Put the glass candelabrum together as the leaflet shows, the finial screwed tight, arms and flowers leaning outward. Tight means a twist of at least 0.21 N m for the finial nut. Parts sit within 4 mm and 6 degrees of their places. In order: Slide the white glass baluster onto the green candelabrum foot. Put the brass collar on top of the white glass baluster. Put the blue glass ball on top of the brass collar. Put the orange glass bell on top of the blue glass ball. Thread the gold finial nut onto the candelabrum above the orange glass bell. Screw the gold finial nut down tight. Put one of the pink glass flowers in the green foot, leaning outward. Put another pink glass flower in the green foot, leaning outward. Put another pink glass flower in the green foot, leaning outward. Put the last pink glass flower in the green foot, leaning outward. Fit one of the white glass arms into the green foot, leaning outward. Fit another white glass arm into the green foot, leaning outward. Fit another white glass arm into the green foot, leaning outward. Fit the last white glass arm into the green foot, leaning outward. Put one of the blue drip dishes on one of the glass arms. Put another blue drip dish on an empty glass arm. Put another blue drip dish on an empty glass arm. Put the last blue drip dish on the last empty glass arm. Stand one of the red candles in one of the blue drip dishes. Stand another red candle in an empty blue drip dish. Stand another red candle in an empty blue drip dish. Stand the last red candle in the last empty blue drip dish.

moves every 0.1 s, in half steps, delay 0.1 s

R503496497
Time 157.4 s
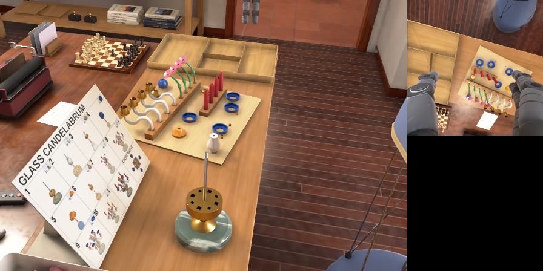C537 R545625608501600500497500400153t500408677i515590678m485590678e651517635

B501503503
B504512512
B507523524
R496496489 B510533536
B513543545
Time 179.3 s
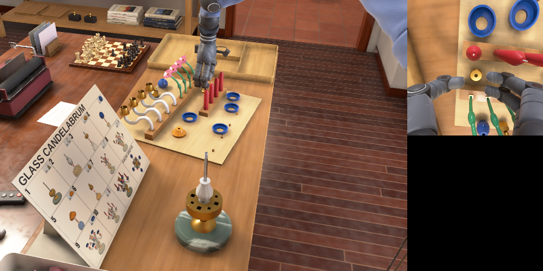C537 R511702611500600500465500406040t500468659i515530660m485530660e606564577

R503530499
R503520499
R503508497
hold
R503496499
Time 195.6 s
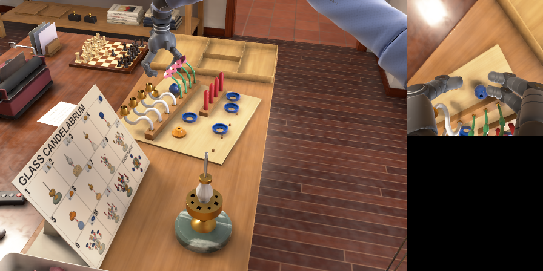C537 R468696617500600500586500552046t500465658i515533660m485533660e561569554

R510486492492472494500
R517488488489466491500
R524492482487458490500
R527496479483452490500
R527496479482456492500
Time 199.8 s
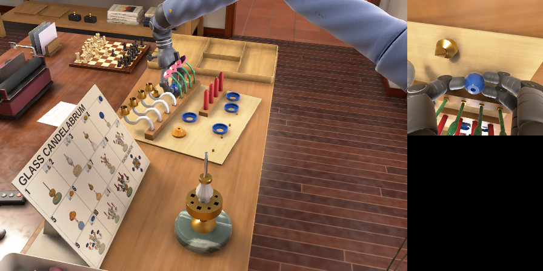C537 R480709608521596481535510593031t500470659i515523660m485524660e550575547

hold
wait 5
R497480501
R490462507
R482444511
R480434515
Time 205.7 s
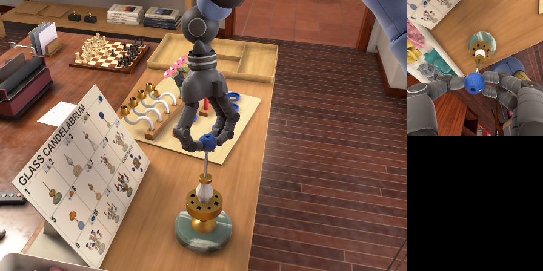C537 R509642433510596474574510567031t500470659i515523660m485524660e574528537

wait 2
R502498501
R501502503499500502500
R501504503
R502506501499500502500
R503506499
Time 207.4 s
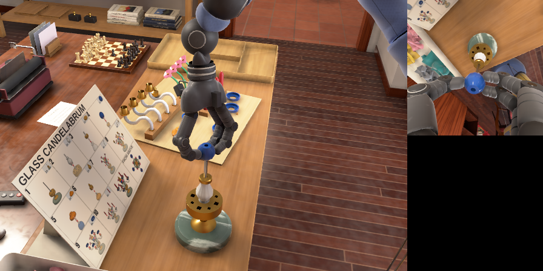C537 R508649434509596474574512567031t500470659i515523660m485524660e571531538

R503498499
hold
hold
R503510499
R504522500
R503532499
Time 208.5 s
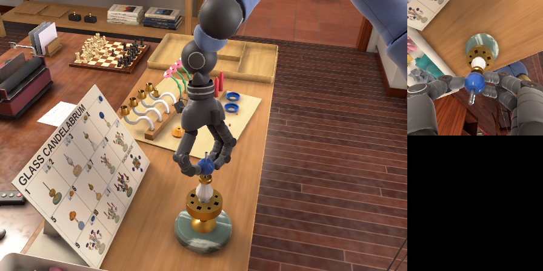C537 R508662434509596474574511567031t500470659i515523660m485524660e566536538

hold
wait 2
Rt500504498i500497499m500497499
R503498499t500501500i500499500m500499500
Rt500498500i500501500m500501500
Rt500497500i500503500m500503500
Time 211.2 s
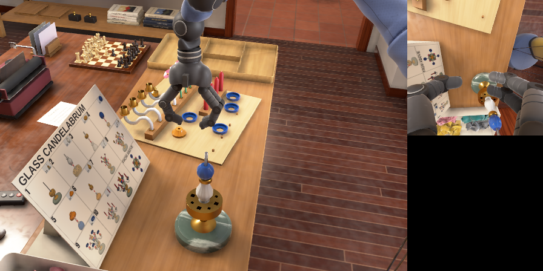C537 R499662483505599485595491471050t500463660i515535661m485535661e581546557

R482558615514560498500
R482558615514560498500
R481560612512560497500
R482562611512558499500e501536518
R484564607511556501500e500534515
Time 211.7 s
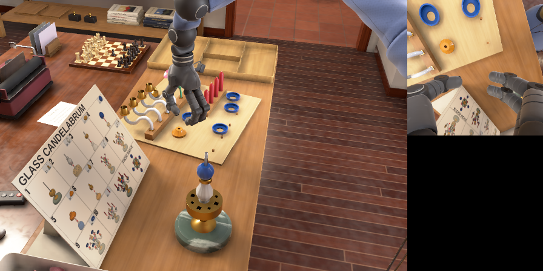C537 R492679514503600492564492423050t500463660i515535661m485535661e585558566

R485560594511550501500
R487554580510542502500
R492548560508532502500
R495542544506522501500
R499532526504514502500
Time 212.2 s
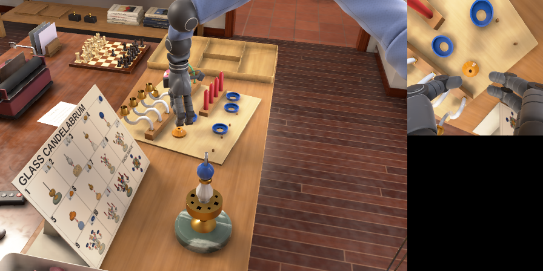C537 R488694536501600498529498404050t500463660i515535661m485535661e585567569

R501522512
R501508503
R503500499502500501500
hold
hold
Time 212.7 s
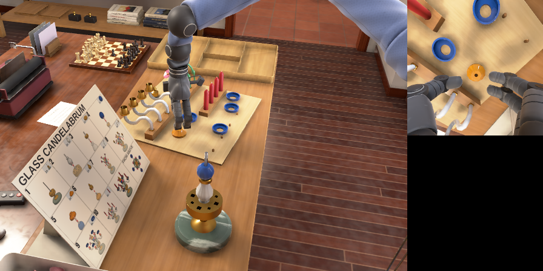C537 R488699539501600500524499403050t500463660i515535661m485535661e584570570

hold
R503514499
R503530497
R505538498
R505538498
R503530497
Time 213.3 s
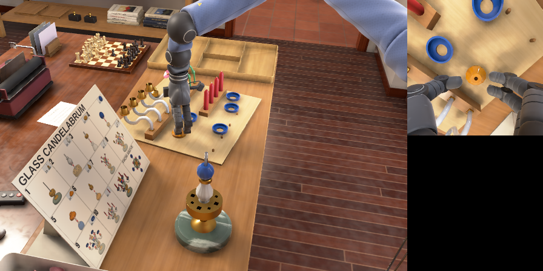C537 R488705539501600500525500403050t500463660i515535661m485535661e583573571

R501518498
R501506498
R503500499
hold
hold
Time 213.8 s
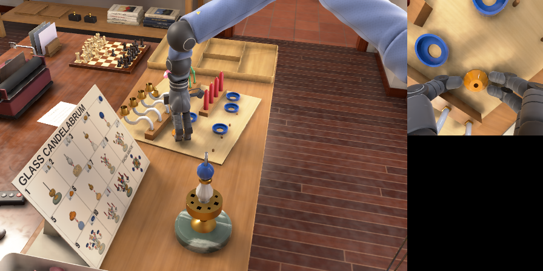C537 R488711539501600500525500403050t500463660i515535661m485535661e582577571

hold
hold
Rt500505499i500495499m500495499
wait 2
Rt500505499i500495499m500494499
Rt500506500i500494500
Rt500501500m500499500
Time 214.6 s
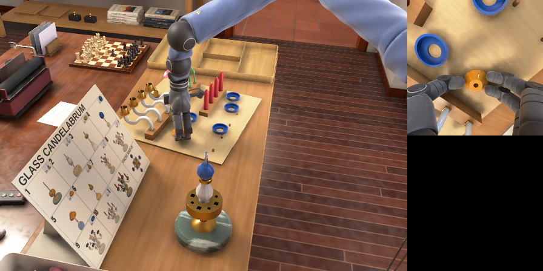C537 R488711539500600500525500403039t500469659i515530661m485530660e582577571

Rt500502499i500498499m500498499
Rt500505497i500495497m500495498
Rt500508496i500494496m500493497
hold
Rt500509497i500493497
hold
hold
Rt500509496i500492497m500492497
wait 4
R503480499
R503464497
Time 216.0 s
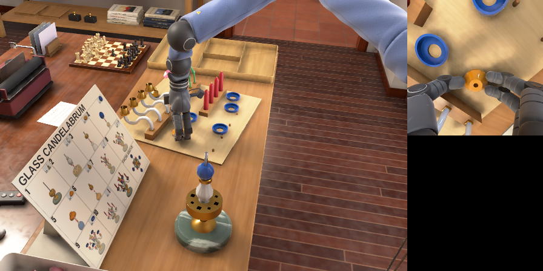C537 R488711539500600500525500403039t500469659i515530661m485530660e582577571

R505448485
R507436470500496500500
R512428450500492500500
R516424428500492500500
R518420414500492500500
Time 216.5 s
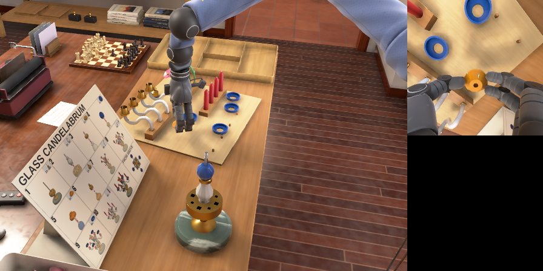C537 R489697532500600500527500404039t500469659i515530661m485530660e584569570

R519422405501492498500e485480484
R519426401499492497500e480474477
R520428399498492499500
R520428399498492499500
R521428397498492499500
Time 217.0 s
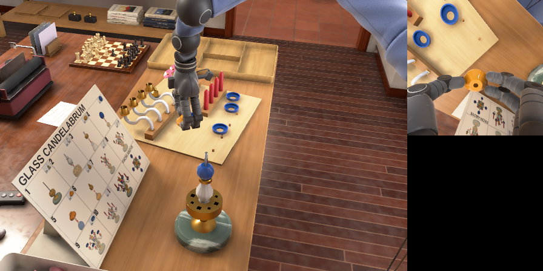C537 R494676507499600501535501406039t500469659i515530661m485530660e582561565

R519428396499492497500
R519428396499492497500
R522428395498492499500
R521428397496490498500
R521430397496490498500
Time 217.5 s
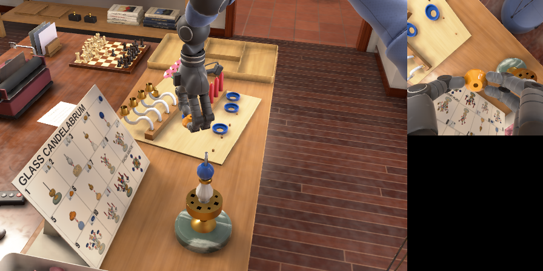C537 R499657478500600502542502409039t500469659i515530661m485530660e576544552

R520432395498492499500
R522438395498492499500
R521444397496492498500
R519458405496492498500
R516476417498494499500
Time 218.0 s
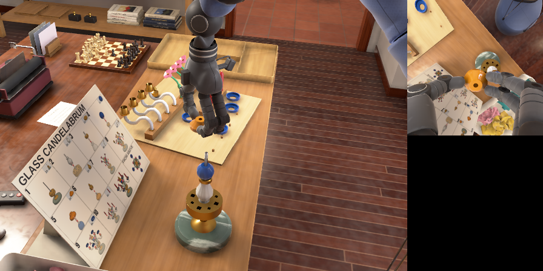C537 R505640450500600501549501413039t500469659i515530661m485530660e571527534

R511502437498496499500
R507520455496496498500
R505524476
R504518491
R503508497
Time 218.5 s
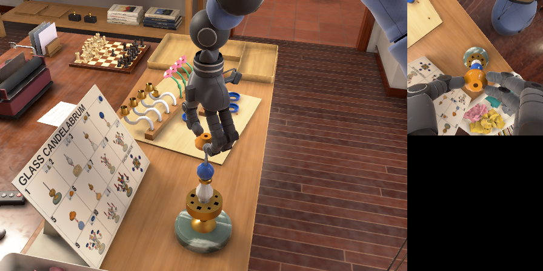C537 R508642435501600501553500415039t500469659i515530661m485530660e566523523

hold
hold
hold
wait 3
R504498500
R507502499
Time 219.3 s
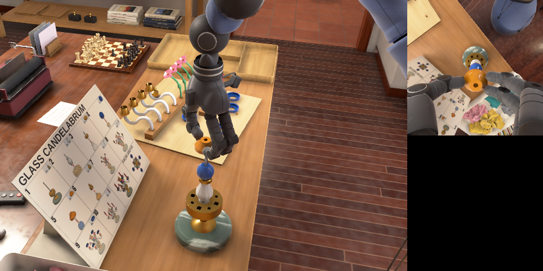C537 R508643434501600500553499415039t500469659i515530661m485530660e565524523

R505506498
R505508498501500503500
R505506498
R503506497
R503506499
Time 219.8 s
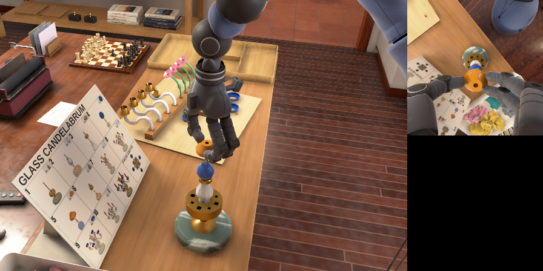C537 R508645434500600500553500415039t500469659i515530661m485530660e565524524

R503508499
R503506499
R503506499
R503506499
R503508499
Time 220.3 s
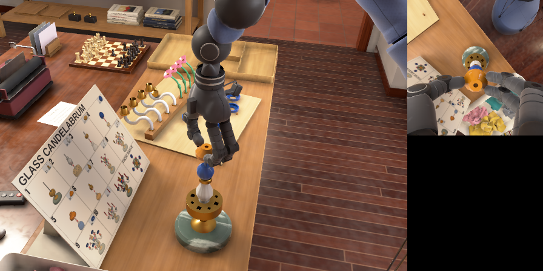C537 R508648434500600500553500415039t500469659i515530661m485530660e563525523

R503508499
R503506499
R504506500
R503496499
hold
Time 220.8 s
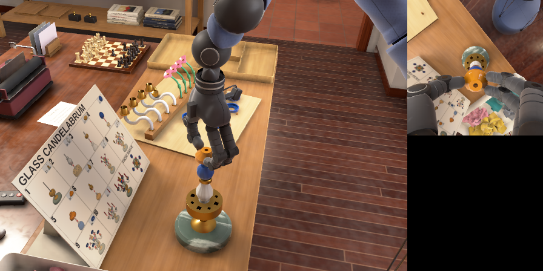C537 R508651434500600500553500415039t500469659i515530661m485530660e562526523

hold
hold
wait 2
R505498498
hold
R503500497
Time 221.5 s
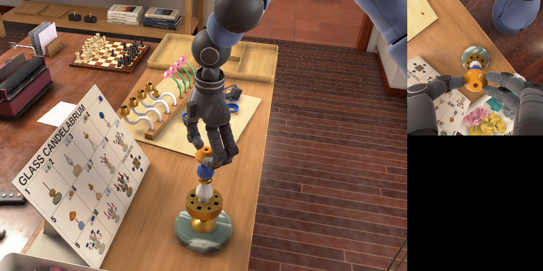C537 R508650434500600500553500415039t500469659i515530661m485530660e563526523

R503504497
R503506499
R504506500
R504506500
R503506499
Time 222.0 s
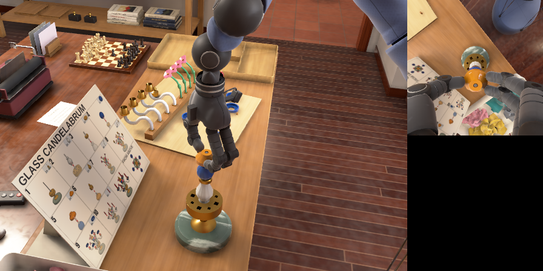C537 R508652434500600500553500415039t500469659i515530661m485530660e562527523

R503506499
R503506499
R503506499
R503506499
R503504499
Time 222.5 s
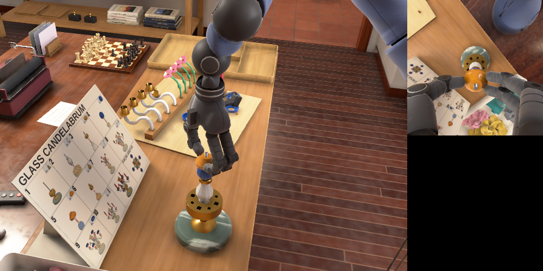C537 R508655434500600500553500415039t500469659i515530661m485530660e561528523

hold
hold
hold
Rt500505498i500496499m500496499
Rt500500501i500499500m500499500
Rt500498500i500502500m500502500
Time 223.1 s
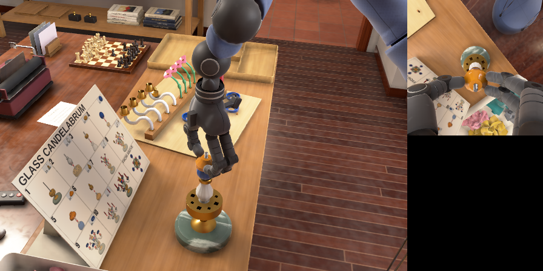C537 R508656434500600500553500415039t500469659i515530661m485530661e560528523

Rt500497500i500503500m500503500
Rt500496500i500504500m500504500
Rt500497500
hold
Rt500500499i500501499
R503494497t500498502i500503502m500502502
R503482497t500498502
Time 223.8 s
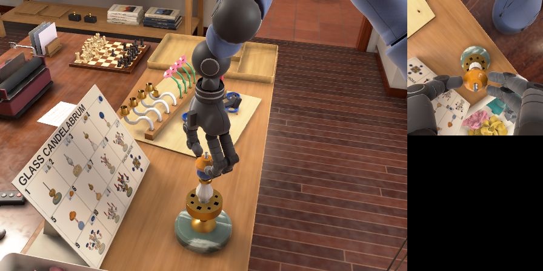C537 R508656434500600500553500415047t500465659i515534660m485534661e560528523

R503468499m500502501
R504458500
R504456500
R503466499
R501476498
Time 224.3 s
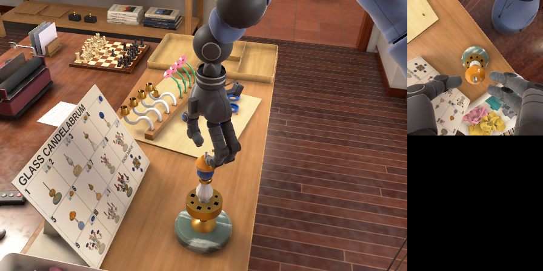C537 R509647434500600500553500415051t500463661i515536663m485536662e564525524

hold
hold
hold
R504496500
R504494500t500505498i500496498m500496498
R503486503500496500500i500495498m500495498
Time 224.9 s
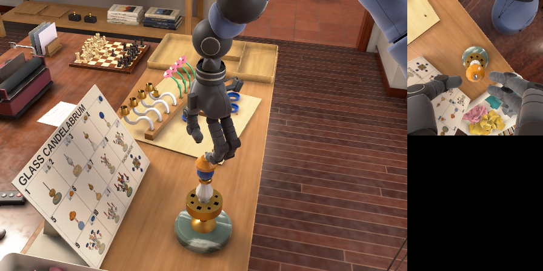C537 R508645434500600500553500415051t500463661i515536663m485536662e565524523

R499476513500490500500i500495498
R494474532500484500500m500495499
R488478554500478500500i500496499
R482488578500472500500t500504499i500499499m500500499
R475496597502466501500t500506498i500497499m500499499
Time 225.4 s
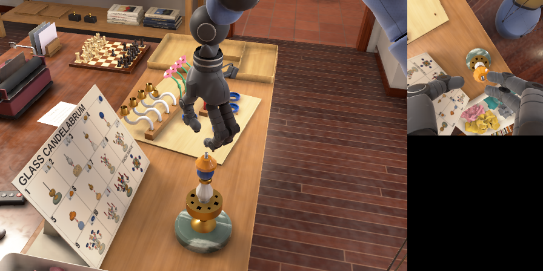C537 R507641440500600500561500421041t500468659i515531661m485530660e570524528

R472502608502464501500t500501499i500499500m500499500e528530555
R471506612502464501500t500502499i500496499m500496499e535512543
R470512618504464502500t500505498i500494498m500493498e541492525
R471512621504466502500t500500501i500499500m500500501e535498525
R470514623504466502500e526512530
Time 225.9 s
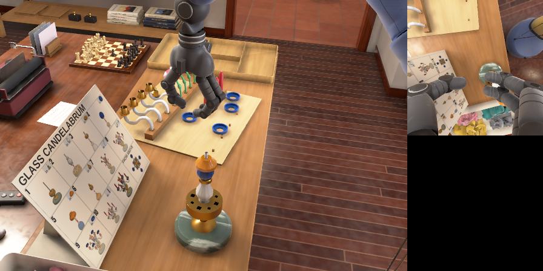C537 R498642472501600499585499448031t500473657i515526659m485526659e580527541

R469516625504464502500m500503502e521516527
R467518624504464502500e517514521
R468516622503464503500e511510514
R468514622504464502500
R470514623504466502500
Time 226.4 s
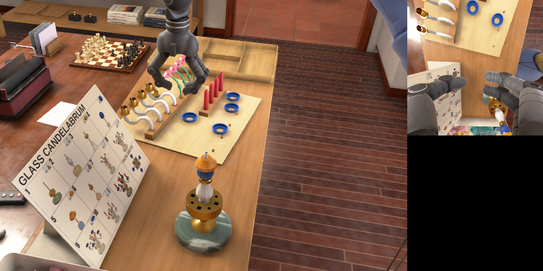C537 R488648506501600499598499480034t500471659i515527660m485528660e587531549

R470516623504466502500
R469516625503464503500
R467514624503464503500
R469514625504466502500
R468514622504466502500
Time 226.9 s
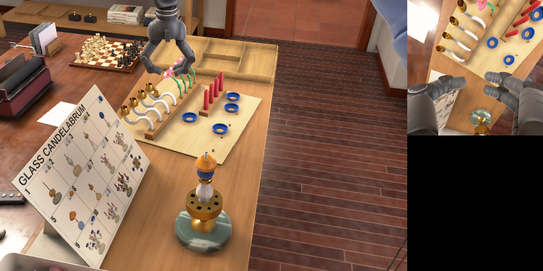C537 R478653540501600499599500515034t500471659i515527660m485528660e586532549

R468516622503464503500
R470520623503464503500
R470528623504466502500
R471542616504468502500
R472556608503468503500
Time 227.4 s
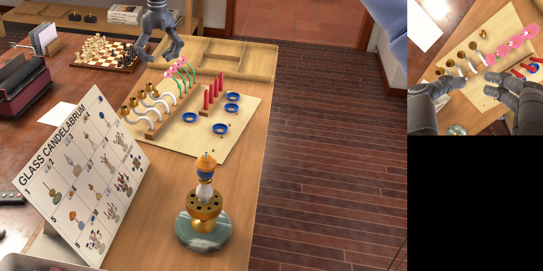C537 R470659571501600499590500544034t500471659i515527660m485528660e574537545

R476572595503472503500
R481584579503478503500
R488588556503484503500
R493582534503490503500
R496568518503494503500
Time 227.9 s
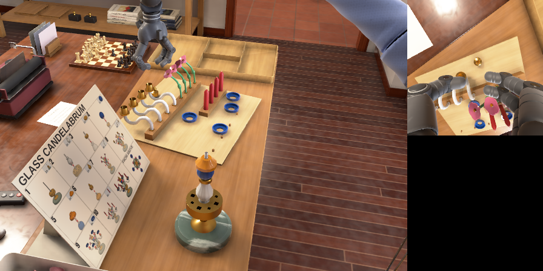C537 R462681598501600499575500567034t500471659i515527660m485528660e560555546

R498554508
R502538501
R503524499
R503510499
R503500497
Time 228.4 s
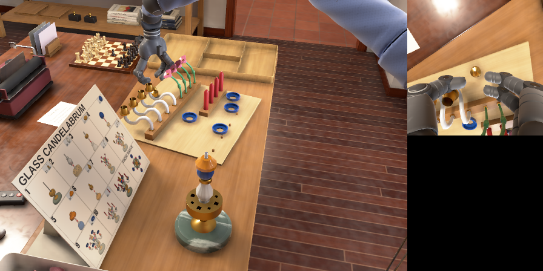C537 R461696601500600500573500569034t500471659i515527660m485528660e557563548

hold
hold
hold
R503510499
R504526500
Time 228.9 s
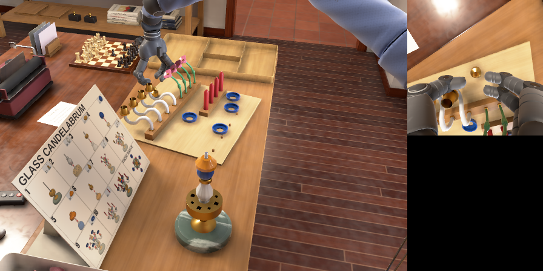C537 R461696601500600500573500569034t500471659i515527660m485528660e558564548

R504538500
R503542499
R503538499
R503530499e487542505
R503522497e487538505
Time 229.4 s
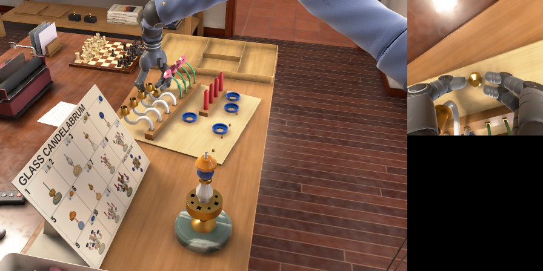C537 R461708601500600500573500569034t500471659i515527660m485528660e555570549

R505514498e488532503
R503504497
hold
hold
hold
hold
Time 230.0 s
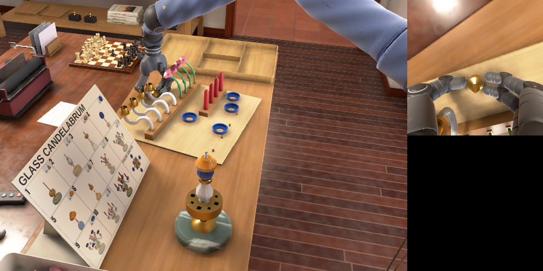C537 R461711601500600500573500569034t500471659i515527660m485528660e555573551

hold
Rt500506500i500496501m500495500
hold
Rt500506500i500495500m500495500
Rt500498500i500495500m500495500
Rt500497500i500495500m500495500
Ri500495500m500500499
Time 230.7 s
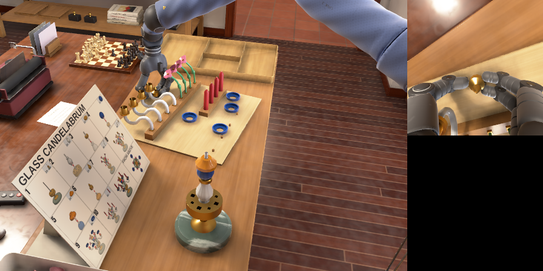C537 R461711601500600500573500569024t500475659i515521660m485522660e555573551

Ri500495500m500501500
Rt500501500i500499500m500499500
Rt500504499i500499499m500496500
Rt500505498i500499498m500496499
Ri500498498
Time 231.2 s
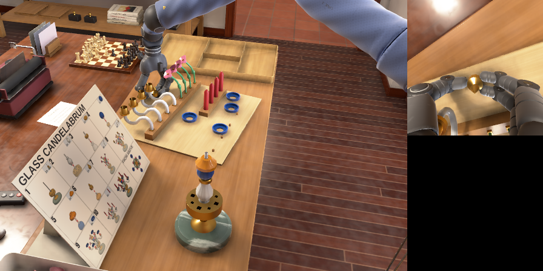C537 R461711601500600500573500569022t500475659i515518660m485519660e555573551

Ri500497498m500497498
Rt500504498
Ri500496498m500496498
Rt500505498i500495498m500495498
hold
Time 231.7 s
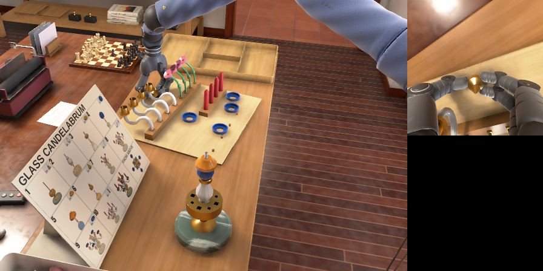C537 R461711601500600500573500569020t500476658i515518659m485519660e555573551

Rt500506498
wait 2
Rm500495498
hold
R503492497i500495498
Rt500506497
Rm500494498
hold
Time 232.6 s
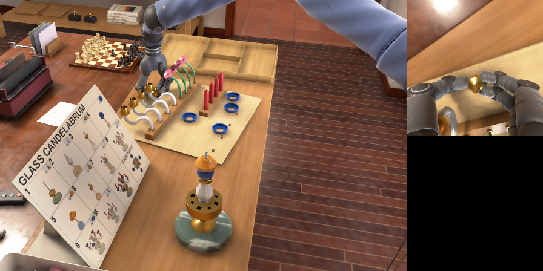C537 R461711601500600500573500569019t500476658i515517659m485518660e555573551

R503494499t500507497i500494498
R503492499
R503478499m500494497
R505460498500498500500
R503440497500492500500
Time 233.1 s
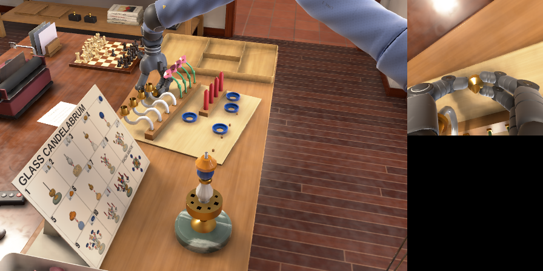C537 R461710601500600500573500569019t500476658i515517660m485518660e556572551

R503422497500488500500
R504402495500484500500
R503386497500478500500
R502374496501476498500
R503370495501476498500
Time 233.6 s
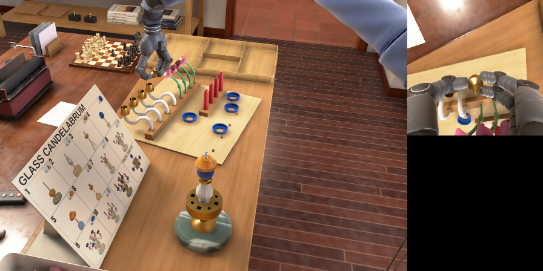C537 R461687601499600500563501578019t500476658i515517660m485518660e559557546

R500368487501474498500e494452460
R497370479498472499500
R491376463498470499500
R483384446501468498500
R475400425501468498500
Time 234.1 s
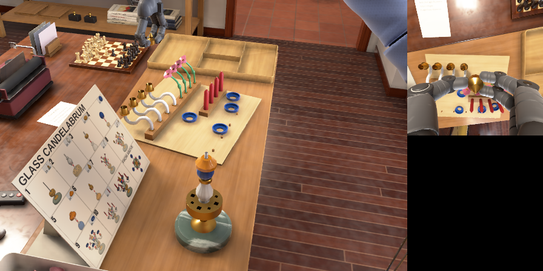C537 R460653596499600500541501591019t500476658i515517660m485518660e562537535

R469416409501468498500
R464436396500470500500
R461456388498472499500
R463472384498474499500
R463482380498474499500
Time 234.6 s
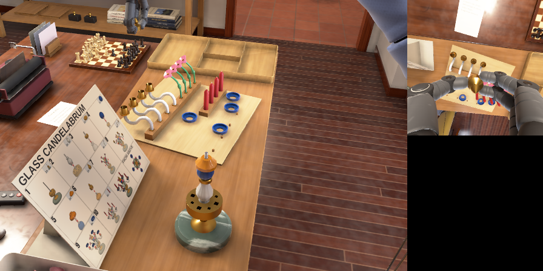C537 R450633570500600501512499599019t500476658i515517660m485518660e560523516

R468484378499474502500e479494460
R475486376499474502500
R485484374497474501500
R492484373497474501500
R503484374498472499500e497484463
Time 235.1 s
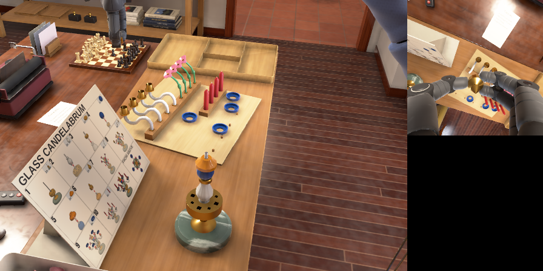C537 R442630536500600501487499599019t500476658i515517660m485518660e558516501

R512484373498470499500e501490483
R523484374497470501500e510492502
R534486377497472501500e513492510
R545484382500472500500e516492509
R555484385500470500500e517490510
